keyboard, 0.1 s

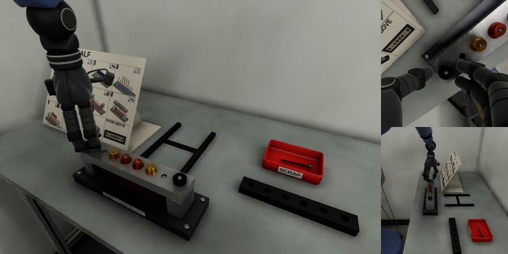R -250 307 434, 0 100 0, 31 0 -95, 38, tips 0 -31 177, 15 29 178, -15 30 178. Base. Camera 435, 0 54 84, 100 1 0

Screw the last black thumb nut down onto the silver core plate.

> q10
